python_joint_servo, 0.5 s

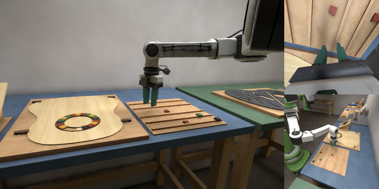R joints 55 83 -97 114 81 -87 -51, 824 -43 55, 0 0 -100, -93 -36 0, 34. Torso joints 425. Base. Camera 167 315 295, 87 -42 -27, -43 -90 4
arm.servo_j([0.953, 1.452, -1.686, 1.993, 1.418, -1.513, -0.889])
arm.gripper.move(0.034)
torso.move(0.425)
base.move(0.000, 0.000, 0.000)

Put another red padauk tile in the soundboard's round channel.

arm.servo_j([1.082, 1.418, -1.681, 1.868, 1.390, -1.511, -0.617])
